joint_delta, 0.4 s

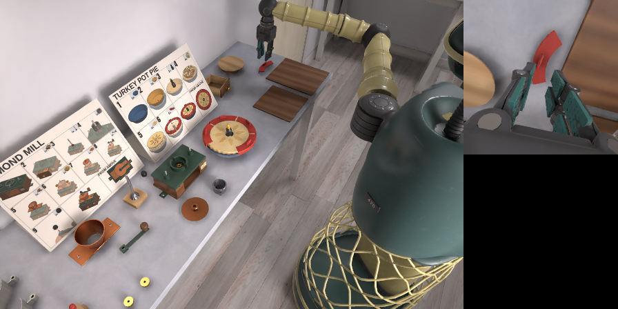R joints 89 131 99 98 -88 -98 110, 130 -934 950, 0 1 -100, -60 80 1, 28. Torso joints 563. Base. Camera 783 335 1822, -23 -62 -75, -94 35 0

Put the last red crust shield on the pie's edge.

R492506506493492504521500 B500500500
